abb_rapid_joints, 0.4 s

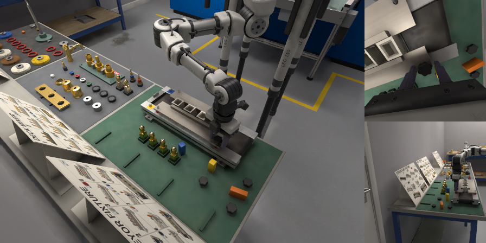R joints 41 90 -95 117 87 -85 -94, 655 127 100, 0 0 -100, 18 98 0, 46. Torso joints 682. Base. Camera 1120 324 715, -54 -42 -73, -61 79 0
MoveAbsJ [41.4,89.7,-95.4,117.1,87.1,-85.4,-94.0], vmax, fine, tool0;
g_MoveTo 46.4;
Set_torso [682.3];
Set_base [0.0,0.0,0.0];

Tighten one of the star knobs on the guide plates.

MoveAbsJ [41.3,90.6,-95.5,116.9,87.9,-84.9,-137.9], vmax, fine, tool0;
Set_torso [681.2];
Set_base [-0.1,-0.1,0.0];
